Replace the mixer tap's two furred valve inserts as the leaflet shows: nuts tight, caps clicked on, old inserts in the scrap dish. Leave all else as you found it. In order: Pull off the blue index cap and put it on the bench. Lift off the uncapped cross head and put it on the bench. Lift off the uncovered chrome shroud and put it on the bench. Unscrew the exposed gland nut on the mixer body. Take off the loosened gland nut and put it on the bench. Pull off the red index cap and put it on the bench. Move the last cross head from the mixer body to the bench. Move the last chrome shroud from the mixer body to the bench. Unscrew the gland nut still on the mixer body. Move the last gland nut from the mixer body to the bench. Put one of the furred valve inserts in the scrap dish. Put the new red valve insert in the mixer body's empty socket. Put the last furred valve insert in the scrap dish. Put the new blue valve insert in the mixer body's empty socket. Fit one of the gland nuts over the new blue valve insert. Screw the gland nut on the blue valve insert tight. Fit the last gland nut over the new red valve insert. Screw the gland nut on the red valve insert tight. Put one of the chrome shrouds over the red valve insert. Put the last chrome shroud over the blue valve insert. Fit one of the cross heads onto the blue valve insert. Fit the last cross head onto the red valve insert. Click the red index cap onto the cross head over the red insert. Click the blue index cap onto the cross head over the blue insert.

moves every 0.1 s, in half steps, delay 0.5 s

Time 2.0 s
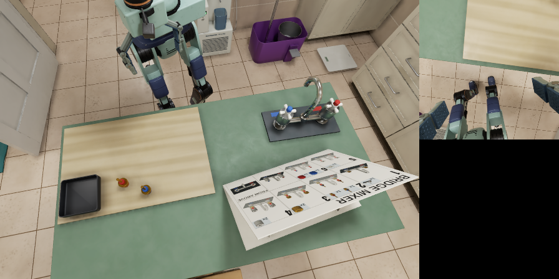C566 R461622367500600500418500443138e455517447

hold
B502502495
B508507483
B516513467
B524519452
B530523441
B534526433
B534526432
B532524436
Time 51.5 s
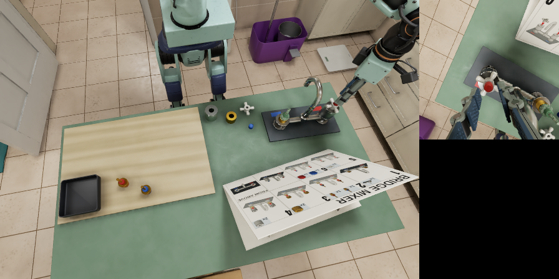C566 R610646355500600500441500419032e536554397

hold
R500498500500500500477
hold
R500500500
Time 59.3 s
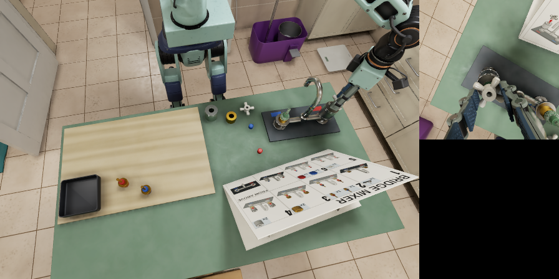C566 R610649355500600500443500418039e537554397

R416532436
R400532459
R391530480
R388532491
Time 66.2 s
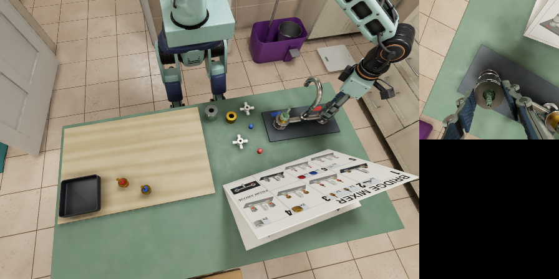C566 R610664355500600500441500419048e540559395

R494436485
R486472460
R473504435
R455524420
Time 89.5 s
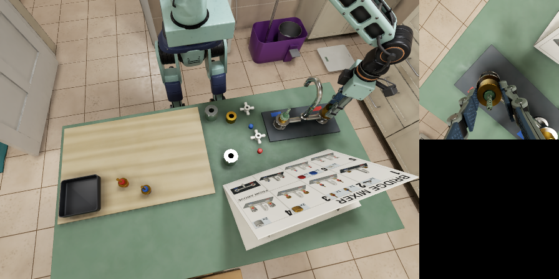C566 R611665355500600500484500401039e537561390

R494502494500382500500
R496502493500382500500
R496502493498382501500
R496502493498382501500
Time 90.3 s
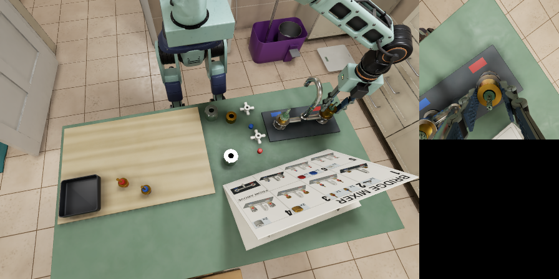C566 R610665356500600501600500505039e531567380

hold
hold
R500500500500500500500
hold
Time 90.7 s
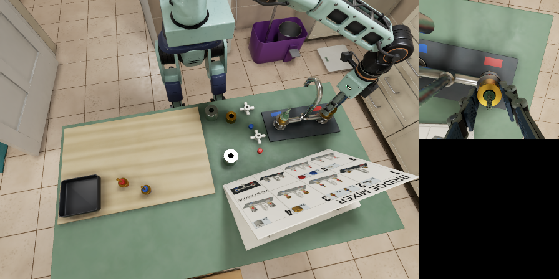C566 R610665356500600501575500566039e529569378

hold
hold
R499500498500502500515
R499500498500502500509
R500500500500500500500
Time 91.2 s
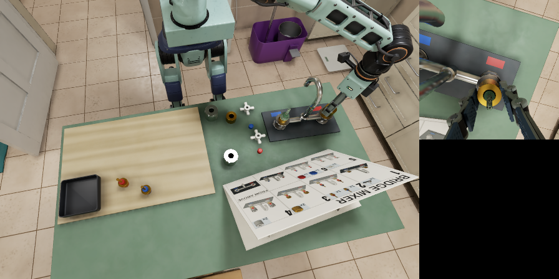C566 R610665356500600500573500568039e529569377

hold
R501500502500506500500
R501502497500534500500
R500502496500566500500
R501500497500592500500
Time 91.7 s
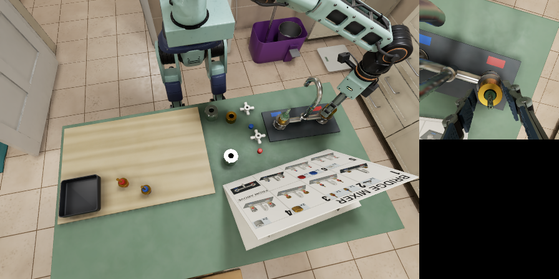C566 R610665355500600500574500568048e529569378

R500498500500606500500
R500500500500612500500
R500500500500612500500
R500500500500612500500
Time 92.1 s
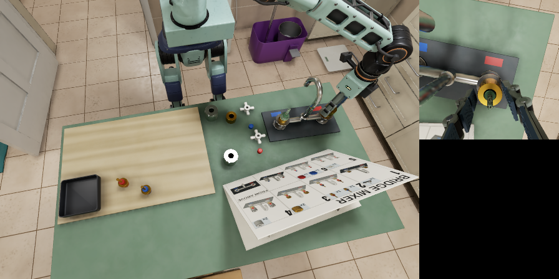C566 R610665355500600500588500547048e530568379

R500500500500612500500
R500498500500612500500
R500500500500612500500
R500500500500614500500
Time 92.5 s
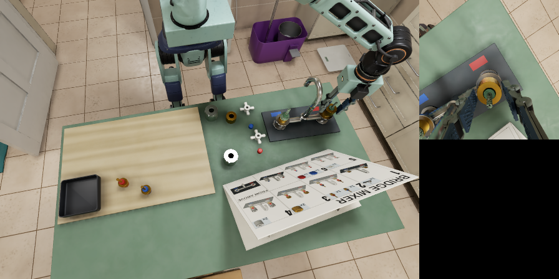C566 R610665355500600500594500467048e532565383

R500500500500612500500
R500500500500612500500
R500500500500614500500
R500498500500612500500
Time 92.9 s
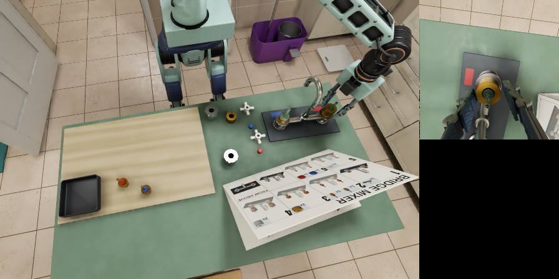C566 R610665355500600500537500407048e535562387

R501498502500612500500e512496516
R501500502500612500500
R499502498500614500500
R500500500500610500500
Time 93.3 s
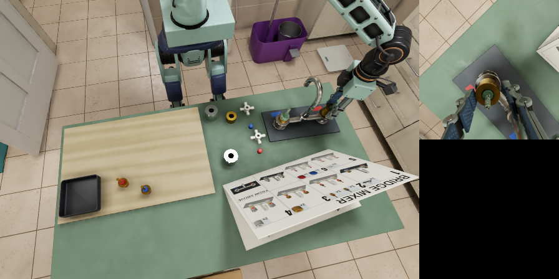C566 R610665355500600500455500411048e538560392

R500500500500608500500
R500500500500598500500
R500500500500582500480
R501500502500548500500
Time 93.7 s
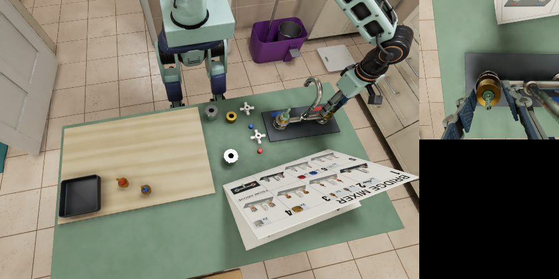C566 R610665355500600500403500476048e541559397

R500500500500516500500
hold
hold
hold
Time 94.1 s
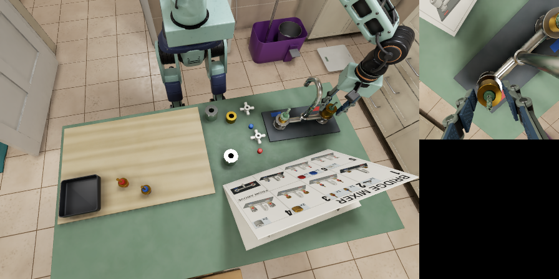C566 R610665355500600500412500547046e544559401

R500500500499494498500
R500500500499466498500
R500500500500434500500
R500500500500408500500
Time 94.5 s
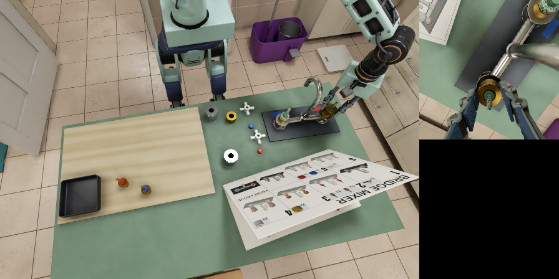C566 R610665355500600500416500553039e545559401

R500500500500392500500
R498500501500388500500
R498500501500388500500
R497500499500388500500
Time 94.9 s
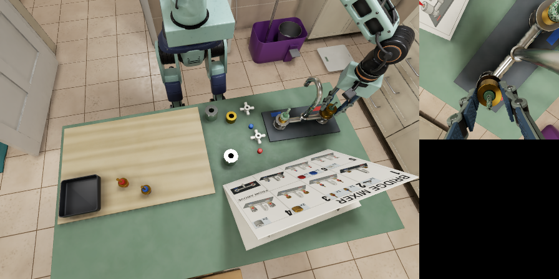C566 R610665355500600500405500531039e544559400

R497500499500386500500
R496500500500386500500
R495500499501386502500
R495500499499388503500
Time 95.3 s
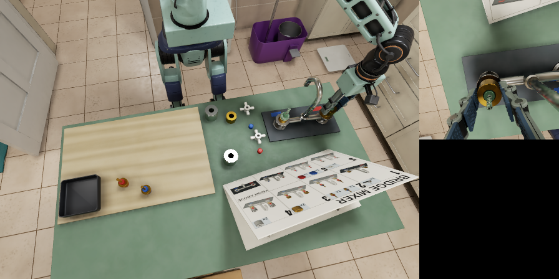C566 R611665355500600500413500451039e540559396

R495500499498388501500
R495500496500388500500
R495500496499388503500
R495500496498388501500
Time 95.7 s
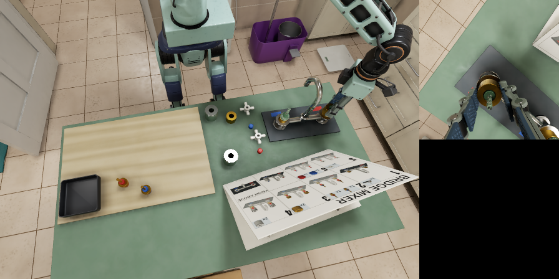C566 R611665355501600500480500402039e537561391

R495500496498388501500
R497502495500390500500
R497500495500390500500
R497500495498388501500e484518477
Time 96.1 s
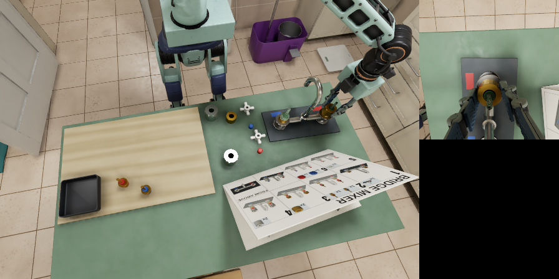C566 R611665356500600500561500421039e534563386

R497496495498390501500
R497494495500402500500
R497490495500420500500
R498492497500452500500
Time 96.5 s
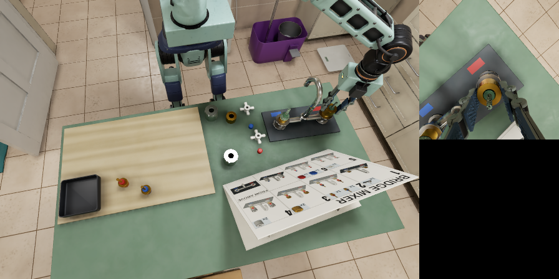C566 R610664355500600501600500494038e531565382

hold
R498498497498498501500
hold
R498496497
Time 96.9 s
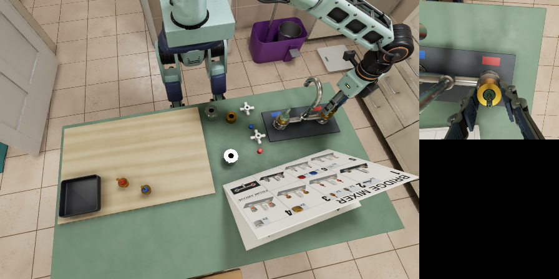C566 R610663355500600501579499562038e529568378

R498474497
R499446498
R500418500500508500500
R499408498500516500500
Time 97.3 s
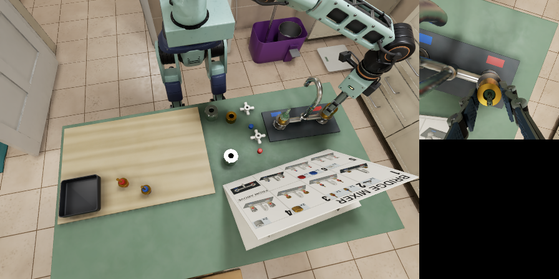C566 R610663355500600500573500568038e529568378

R496424489500530500500
R489458474500542500500
R478492443501556502500
R462512420502566499500
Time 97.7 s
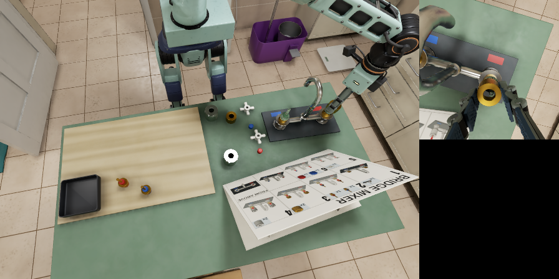C566 R610653355500600500575500567038e527564380

R440524417502574499500
R417524430500578500500
R399524457498580501500
R389524484498578501500
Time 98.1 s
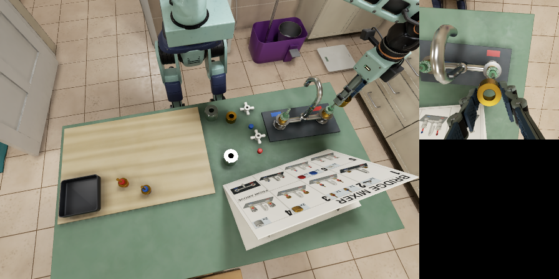C566 R608642348500600500591500541038e527561381

R384524500500578500500e423440510
R383524506500580500500e428444516
R386524507501578502500
R385526509503578501500
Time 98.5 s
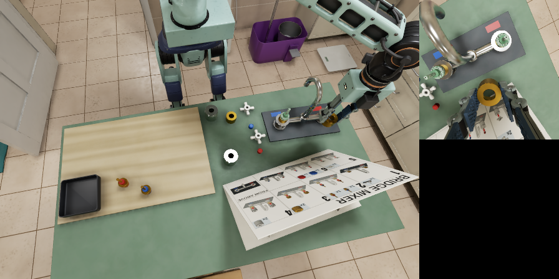C566 R591648333500600500599500484038e517558377

R387528508503578501500
R386530507501580502500
R388530507501578502500
R387530508500578500500
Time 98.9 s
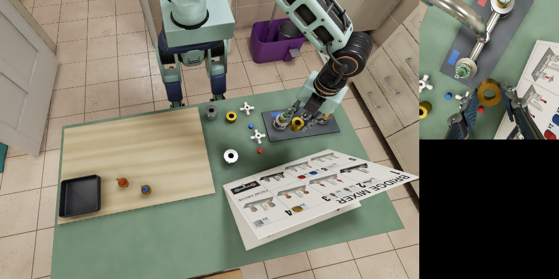C566 R566653334500600499572499431038e501545381

R387530508500578500500
R388532507501578502500
R409532507501568502500
R429536505501558502500
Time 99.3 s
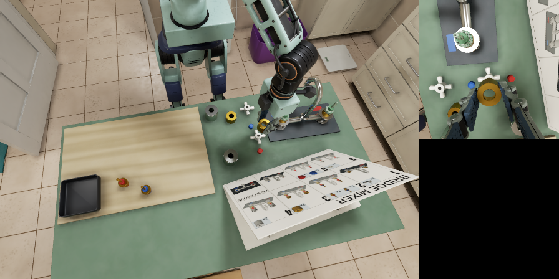C566 R541660335500600500520500402038e492537387

R455550503501546502500
R484560500500532500500
R498550501500516500500
R501530502500504500515
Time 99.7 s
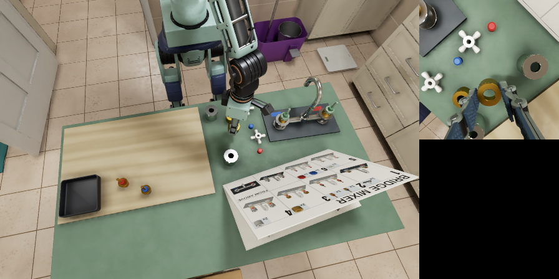C566 R518667337501600500464500407038e486534390

R501510502498500501513
R500504500
hold
hold
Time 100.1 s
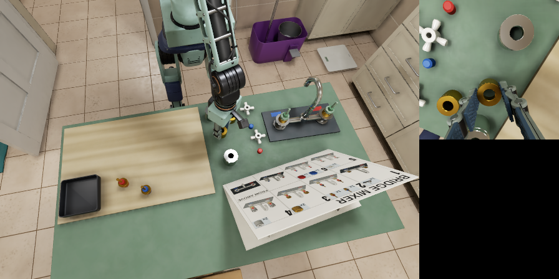C566 R512679337500600500441501419038e488538385

hold
R500474500
R503450501500500500482
R515440498
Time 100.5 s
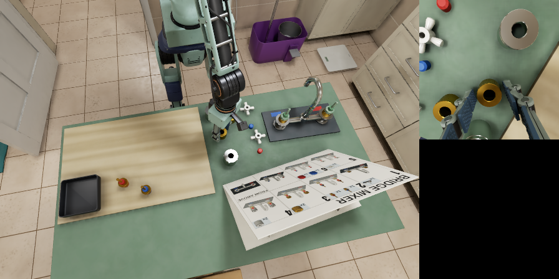C566 R512680337500600500441500419051e489539384

R533446497
R566458494
R595466493
R610470494
R614470493
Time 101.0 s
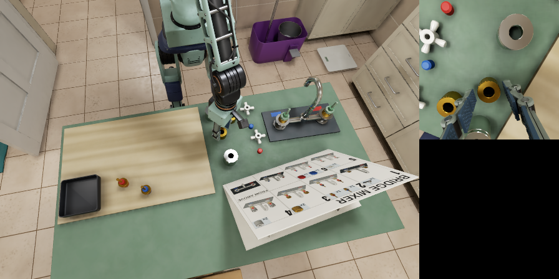C566 R513673337500600499441500419045e488535389

R613468492
R613468492
R616472492
R613476492
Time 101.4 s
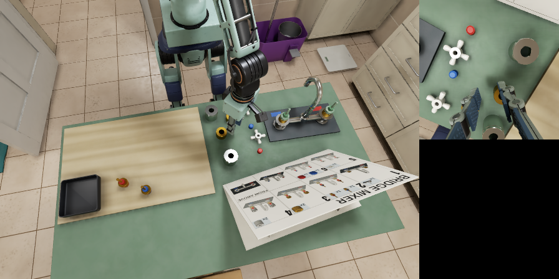C566 R529664336500600500441500419033e495535391

R613480492
R618484491
R617486494
R617486499
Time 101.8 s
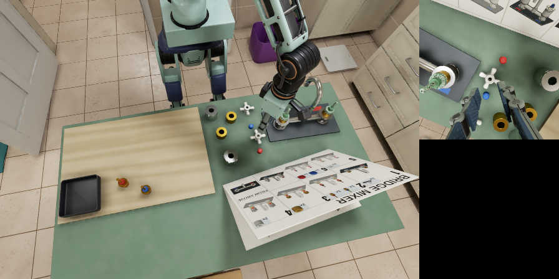C566 R554657335499600500441500419033e507539389

R612486518
R603488542
R583488570
R563490588
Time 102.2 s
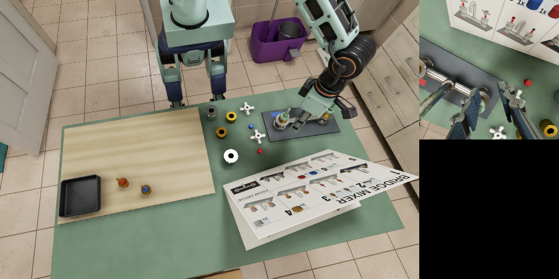C566 R579653333499600500441500419033e521550386

R540494576
R523498559
R510500529502500499500
R503500510
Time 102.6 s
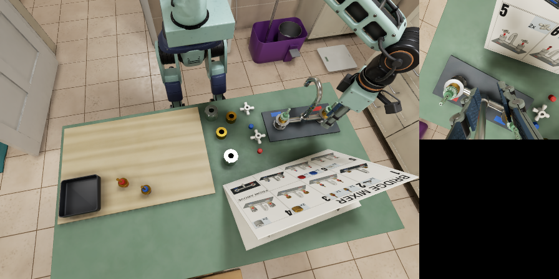C566 R602650339499600500441500419033e534558390

hold
hold
hold
hold
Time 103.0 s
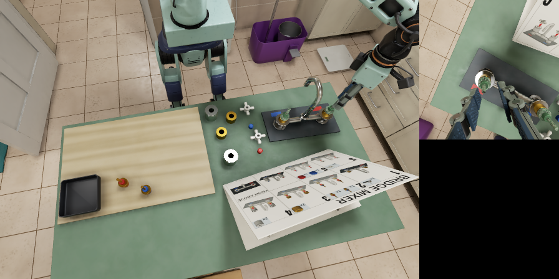C566 R610649355500600499441499419033e536554396

R500532500
R501562502
R501566502
R501548502
R498526501
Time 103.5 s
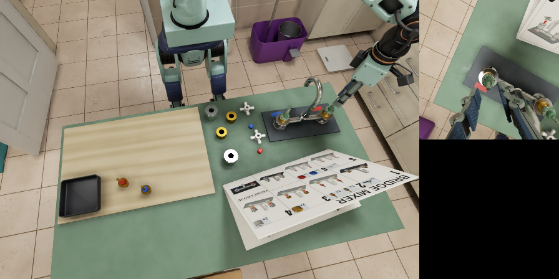C566 R610649355500600500441500419033e536554395

hold
hold
R500498500500500500476
hold
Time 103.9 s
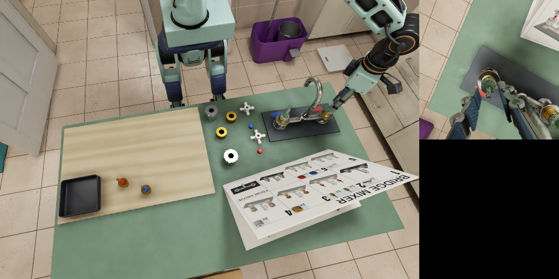C566 R610660355500600500441500419033e538559394

hold
hold
hold
hold
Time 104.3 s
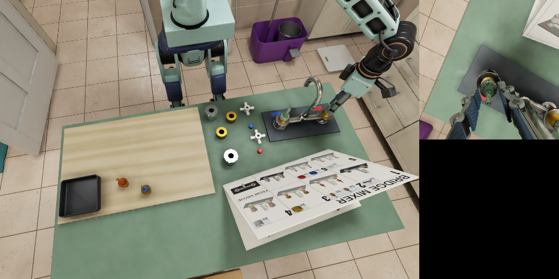C566 R610662355500600500441500419033e538559394

R500500500500500500493
hold
hold
hold
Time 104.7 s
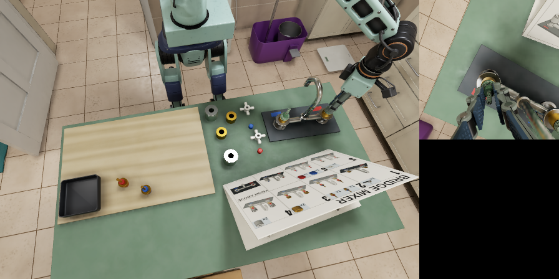C566 R610662355500600500441500419017e538559394

hold
R500472500
R501446497
R497434490
R491446477
R478468443
R459488415
R432500412
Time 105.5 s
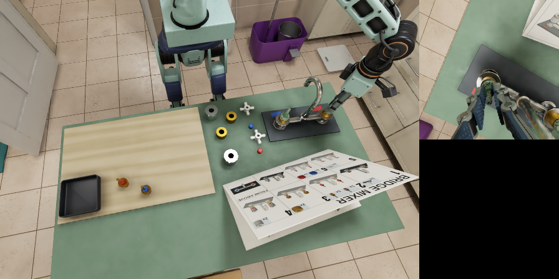C566 R610658355500600500441500419017e537557394

R410500425
R394496446
R384498464
R379500471
